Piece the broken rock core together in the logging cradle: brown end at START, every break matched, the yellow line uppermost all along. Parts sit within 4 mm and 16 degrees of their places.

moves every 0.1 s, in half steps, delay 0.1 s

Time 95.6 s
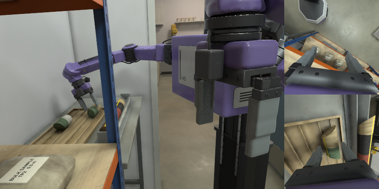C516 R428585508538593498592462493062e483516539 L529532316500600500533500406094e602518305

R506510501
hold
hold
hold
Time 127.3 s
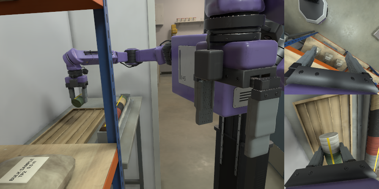C516 R419570491500600500600500493051e485522541 L529532316500600500533500406094e602518305

R556476578
R558478579
R558480579
R558482579
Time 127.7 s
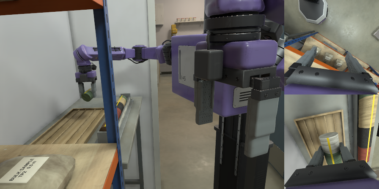C516 R428567504501600500600499493051e496518550 L529532316500600500533500406094e602518305

R558486579
R558488579
R558492579
R556494578
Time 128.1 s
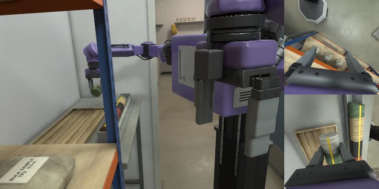C516 R438565518501600500600499493051e511513558 L529532316500600500533500406094e602518305

R556496578e583476523
R556496578e582472518
R558496579
R556496578
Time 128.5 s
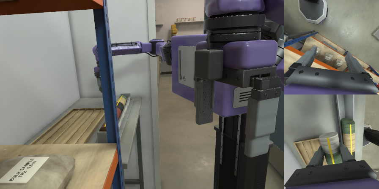C516 R446565529501600499600499493051e521511561 L529532316500600500533500406094e602518305

R556498578
R554500575
R553504573502498499500
R550508565
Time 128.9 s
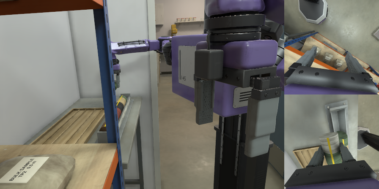C516 R455565541501600499600499493051e534508562 L529532316500600500533500406094e602518305

R548512557
R542518549
R539522541
R533526533
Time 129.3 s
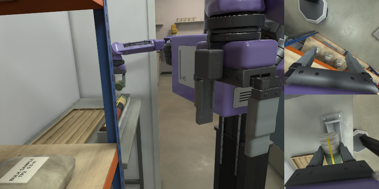C516 R462568550501600500600499494051e544507562 L529532316500600500533500406094e602518305

R525530523
R518532514
R512530506
R508526501
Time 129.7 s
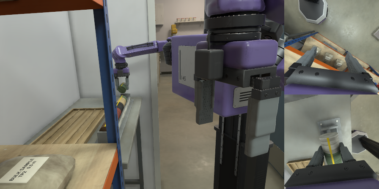C516 R466573554502600500600498494051e548508562 L529532316500600500533500406094e602518305

R506520498
R503514498
R503508498
hold
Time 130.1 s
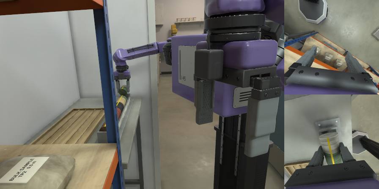C516 R467577554502600500600498494051e549509562 L529532316500600500533500406094e602518305

R500500497
R500498497
hold
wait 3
R500498500
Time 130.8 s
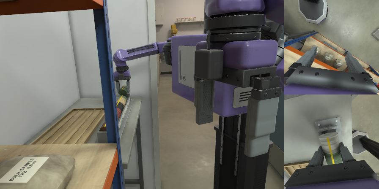C516 R467577554502600500600498494051e549509562 L529532316500600500533500406094e602518305

R499504498
R499508498500500503500
R500512497
R502512499
R502512499500500500500
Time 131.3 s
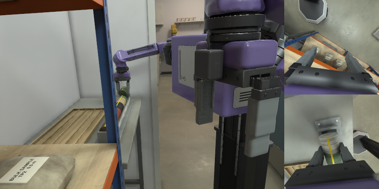C516 R467579553501600500600499494051e549509562 L529532316500600500533500406094e602518305

R499512498
R499510498
R499510498
R502510499
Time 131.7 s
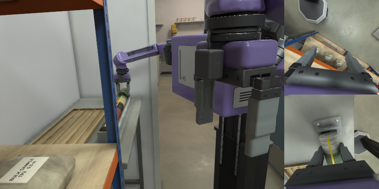C516 R467581553501600500600499494051e548509562 L529532316500600500533500406094e602518305

R502512499
R502512499
R499510498
R499508498
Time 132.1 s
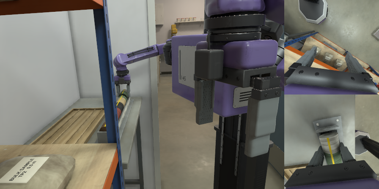C516 R467584553501600500600499494051e548510562 L529532316500600500533500406094e602518305

R500508497
R500506497
hold
R500500497
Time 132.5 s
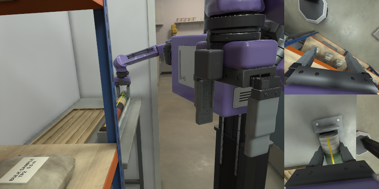C516 R466586553501600500600499494051e547510562 L529532316500600500533500406094e602518305

R502498496
R501498494
hold
R502498496
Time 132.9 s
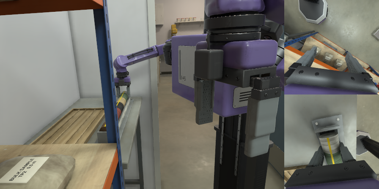C516 R467586552501600500600499494051e547510562 L529532316500600500533500406094e602518305

R502496496
R501496494
R501496494
hold
R500498493
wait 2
R500498490
hold
R499498488
R500496497
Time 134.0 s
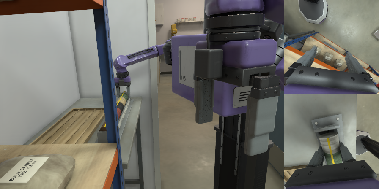C516 R467586552501600500600499494051e547510562 L529532316500600500533500406094e602518305

hold
hold
hold
hold
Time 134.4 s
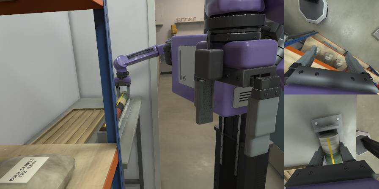C516 R467586552501600500600499494051e547510562 L529532316500600500533500406094e602518305

hold
R499498498
R499502498500500500514
hold
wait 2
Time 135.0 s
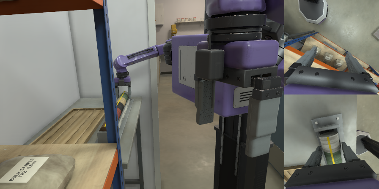C516 R467586552501600500600499494065e547510562 L530532316500600500533500406094e602518305

hold
R500494500
R502484499
R502468499
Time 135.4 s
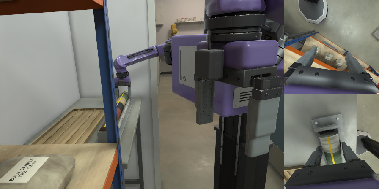C516 R466586552501600500600499494065e547510562 L529532316500600500533500406094e602518305

R500456500500500500506
R500438500
R500424500500500500510
R503414500
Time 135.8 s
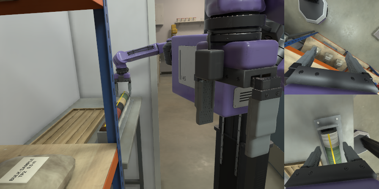C516 R467578552501600500600499494076e548509562 L529532316500600500533500406094e602518305

R506410501500500500503
R511410502
R515410504
R521420504
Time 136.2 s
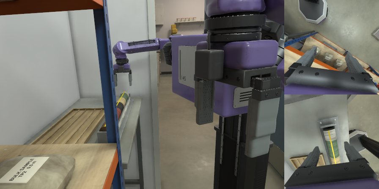C516 R468564552500600500600500494080e551506561 L529532316500600500533500406094e602518305

R524432505500500500500
R524448505
R522462503
R517474502
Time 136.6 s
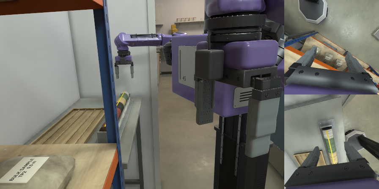C516 R471553553500600500600500494080e555503560 L529532316500600500533500406094e602518305

R511484502
hold
hold
hold
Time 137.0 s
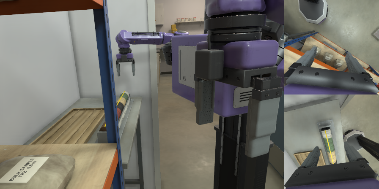C516 R473551553500600500600500494080e557502559 L529532316500600500533500406094e602518305

hold
hold
hold
hold
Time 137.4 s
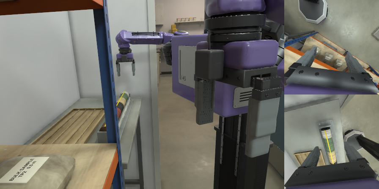C516 R473551553500600500600500494080e557502559 L529532316500600500533500406094e602518305

hold
hold
hold
hold
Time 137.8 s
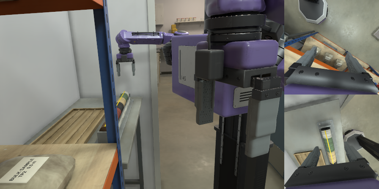C516 R473551553500600500600500494080e557502559 L529532316500600500533500406094e602518305

done
